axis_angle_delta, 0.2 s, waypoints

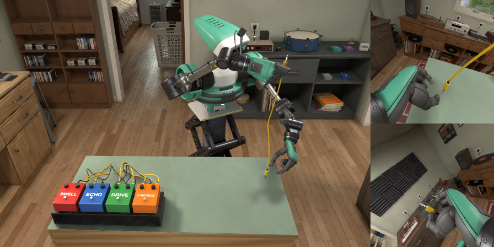R 618 -72 579, 0 97 -26, 100 0 0, 2, tips 17 34 106, 18 58 107, 6 45 62, -10 43 56, -22 42 51. L 625 -50 113, -8 -73 -68, -99 0 12, 20, tips 15 -23 124, 15 -71 125, 7 -43 73, -10 -40 65, -22 -39 59. Base. Camera 1419 -800 992, -79 32 -53, 40 92 -3

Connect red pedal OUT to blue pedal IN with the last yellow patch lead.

right position: 0.0 0.0 0.0; gripper: 0.0; thumb: 0.1 0.7 -0.3; index: 0.1 -0.6 -0.4; middle: 0.0 0.0 0.0; ring: 0.0 0.0 0.0; little: 0.0 0.0 0.0
left position: 0.2 -2.8 0.2; rotation: 0.56 0.82 0.12 1.0; gripper: 1.2; thumb: 0.0 -0.7 -0.1; index: 0.0 0.8 -0.1; middle: 0.0 0.0 -0.2; ring: 0.0 0.0 -0.2; little: 0.1 0.0 -0.2
base: 0.0 0.0 0.0
